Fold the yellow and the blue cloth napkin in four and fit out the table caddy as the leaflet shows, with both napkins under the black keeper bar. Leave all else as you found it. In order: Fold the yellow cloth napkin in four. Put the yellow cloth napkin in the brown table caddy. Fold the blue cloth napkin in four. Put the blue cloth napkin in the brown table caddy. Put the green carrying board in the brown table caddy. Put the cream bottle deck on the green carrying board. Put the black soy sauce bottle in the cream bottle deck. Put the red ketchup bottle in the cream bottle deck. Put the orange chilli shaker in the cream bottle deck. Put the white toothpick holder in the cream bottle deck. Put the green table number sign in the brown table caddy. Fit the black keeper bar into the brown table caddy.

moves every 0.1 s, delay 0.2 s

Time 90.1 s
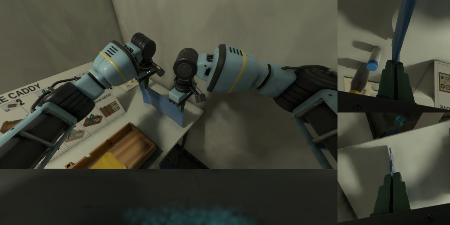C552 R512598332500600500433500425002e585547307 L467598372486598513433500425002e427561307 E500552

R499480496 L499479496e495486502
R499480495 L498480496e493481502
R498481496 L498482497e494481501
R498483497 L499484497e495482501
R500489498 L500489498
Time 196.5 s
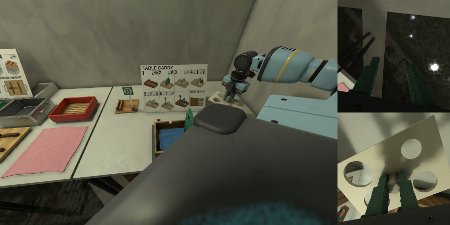C545 R579602374499600500552501414016e622537310 L395584221500600500430500428043e385548146 E455545

R488502481499513500500
R488501481499513501500
R488501481500512501500e503501493
R487501480500512500500
R486502480500513500500
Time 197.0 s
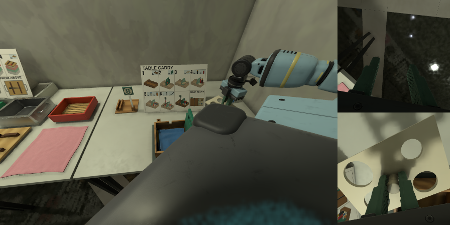C545 R573603364499600500530500404016e624535307 L395584221500600500430500428043e385548146 E455545

R486503481500513500500
R485504481500513500500
R484504481500512500500
R481505482499510500500
R478508482499508500500e496505511
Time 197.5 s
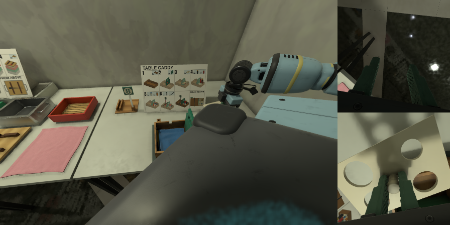C545 R565605353500600501506501400016e624534306 L395584221500600500430500428043e385548146 E455545

R475511482500506500500
R474512482500505501500
R475514483500505500500
R476515485500505500500
R478515489
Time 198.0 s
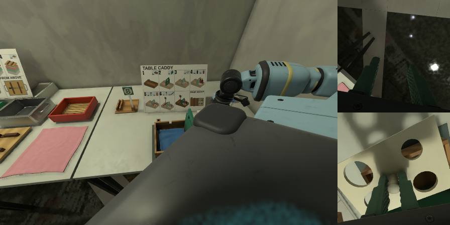C545 R553610343499600501492501400016e620537314 L395584221500600500430500428043e385548146 E455545

R482514493
R487512496500501500500
R492509497
R496505499
hold
